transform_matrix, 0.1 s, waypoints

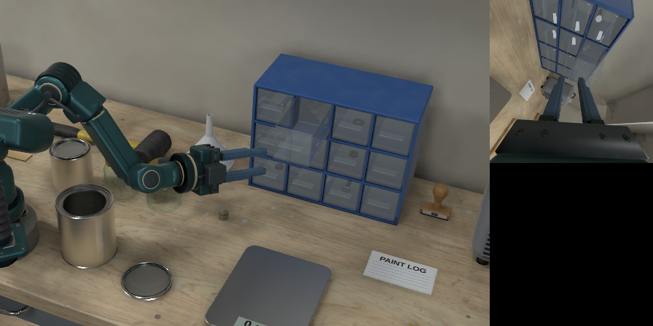R 464 -161 1064, 97 17 -18, 13 30 95, 25. Camera 2 -1109 1782, 34 75 -57, 92 -39 4
matrix: -0.216 0.128 0.968 0.464 0.939 0.297 0.170 -0.161 -0.266 0.946 -0.184 1.064; gripper: 0.025

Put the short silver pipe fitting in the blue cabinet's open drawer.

matrix: -0.294 0.188 0.937 0.454 0.851 0.497 0.168 -0.150 -0.434 0.847 -0.306 1.042
